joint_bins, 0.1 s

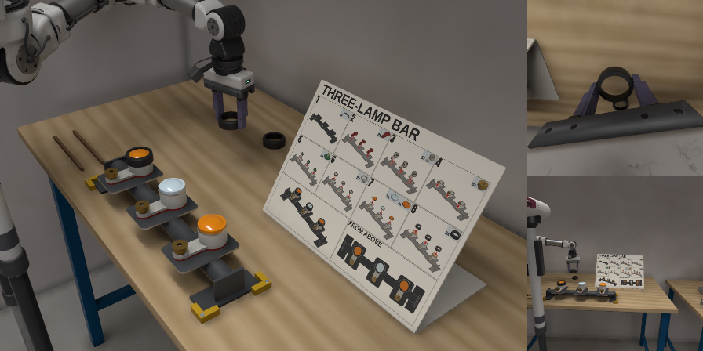R joints -32 101 92 115 81 83 83, 640 -194 126, 1 -1 -100, -25 97 -1, 58. Torso joints 683. Base. Camera 15 -1166 711, 50 68 -54, 80 -60 -1

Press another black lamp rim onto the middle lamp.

133 131 125 136 125 129 115 111 128 128 128 128
